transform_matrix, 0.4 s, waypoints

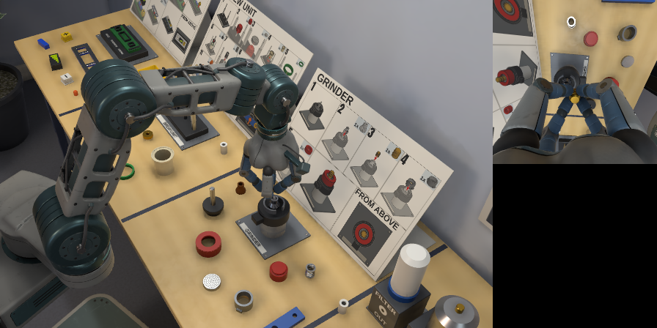R 430 -323 972, 0 0 -100, -51 86 0, 15, tips 0 -17 155, 16 0 156, 0 17 156, -17 0 156. Base. Camera -221 -796 1845, 54 45 -71, 64 -77 0
matrix: -0.858 -0.513 0.003 0.430 -0.513 0.858 0.001 -0.323 -0.003 -0.001 -1.000 0.972; gripper: 0.015; thumb: 0.000 -0.017 0.155; index: 0.016 0.000 0.156; middle: 0.000 0.017 0.156; ring: -0.017 0.000 0.156
base: 0.000 0.000 0.000

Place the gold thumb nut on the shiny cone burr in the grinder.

matrix: -0.853 -0.522 0.004 0.452 -0.522 0.853 0.002 -0.321 -0.004 -0.001 -1.000 0.947; gripper: 0.000; thumb: 0.000 -0.006 0.149; index: -0.004 0.000 0.144; middle: 0.000 -0.002 0.145; ring: 0.003 0.000 0.144
